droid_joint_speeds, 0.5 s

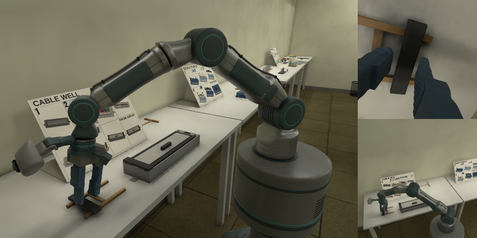R joints -68 49 70 9 51 49, 279 682 41, -5 20 -98, -22 95 21, 34. Torso joints 26. Base. Camera -299 871 469, 67 -66 -34, -70 -71 0

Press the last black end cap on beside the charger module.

[0.00, 0.02, -0.01, 0.00, -0.01, 0.00, 0.63, 0.000, 0.000, 0.000, 0.000]
